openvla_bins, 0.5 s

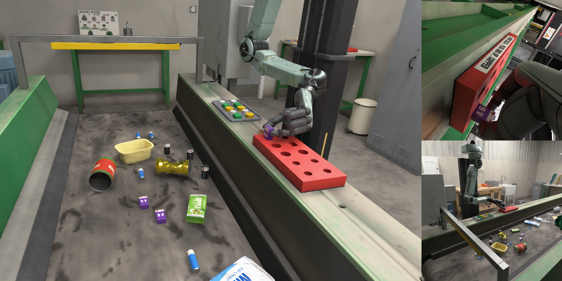R 182 -33 895, -92 36 -16, 34 49 -80, 12, tips 21 33 149, 21 73 150, 8 54 76, -13 52 67. Base. Camera 590, 5 -91 -41

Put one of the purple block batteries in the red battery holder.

127 135 131 128 128 128 1 128 128 128 128 128 128 128 128 128 128 128 128 128 128 128
